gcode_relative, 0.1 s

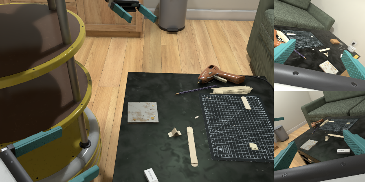R 579 -62 201, -6 99 -16, 99 4 -12, 110. L 219 450 217, 98 -10 -16, -6 -96 26, 110. Camera 915 -197 618, -59 53 -61, 67 74 0

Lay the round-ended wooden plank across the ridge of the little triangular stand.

T1 G91 G1 X0.0 Y-0.6 Z0.1
T2 G91 G1 X0.2 Y-0.5 Z0.3 A0.0 B0.0 C0.0 S70.0
